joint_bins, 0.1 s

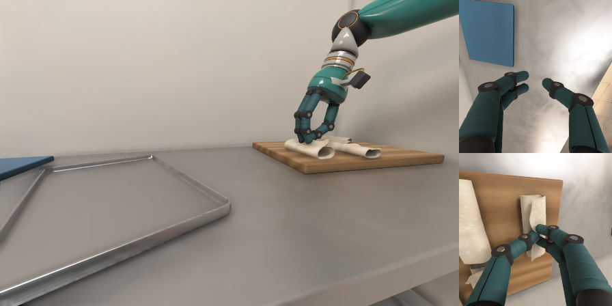R joints 117 94 -91 98 122 -73 -65, 508 -320 905, 1 34 -94, 2 94 34, 0, tips 0 -4 146, 12 8 146, -12 6 148. L joints 122 107 -78 119 104 -88 44, 442 367 982, 17 1 -99, -98 -6 -17, 21, tips 0 20 145, 12 -19 147, -12 -19 146. Torso joints 377. Base. Head -18 12. Camera 183 -29 954, 93 -30 -21, -31 -95 0

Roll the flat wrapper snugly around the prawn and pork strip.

128 127 128 128 127 127 129 0 128 128 128 128 128 128 128 128 128 128 128 128 128 128 128 128 43 128 128 128 128 128 128 128 128 128 128 128 128 128 128 128
